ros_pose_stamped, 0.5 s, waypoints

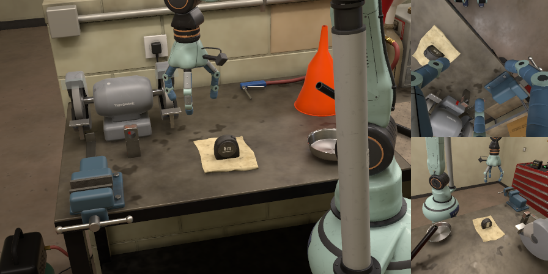R 381 83 277, 0 0 -100, 47 88 0, 95, tips 0 -60 146, 46 27 147, -46 27 147. Camera -303 978 786, 51 -71 -48, -82 -56 -5
pose: {position: {x: 0.3813, y: 0.0828, z: 0.2770}, orientation: {x: 0.243, y: 0.970, z: 0.002, w: 0.001}}
gripper: {position: 0.0947}
thumb: {thumb_x: 0.0000, thumb_y: -0.0601, thumb_z: 0.1465}
index: {index_x: 0.0457, index_y: 0.0267, index_z: 0.1465}
middle: {middle_x: -0.0457, middle_y: 0.0266, middle_z: 0.1465}

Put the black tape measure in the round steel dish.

pose: {position: {x: 0.3924, y: 0.0335, z: 0.2504}, orientation: {x: 0.418, y: 0.909, z: 0.001, w: -0.001}}
gripper: {position: 0.0681}
thumb: {thumb_x: 0.0000, thumb_y: -0.0426, thumb_z: 0.1465}
index: {index_x: 0.0352, index_y: 0.0201, index_z: 0.1466}
middle: {middle_x: -0.0352, middle_y: 0.0201, middle_z: 0.1466}
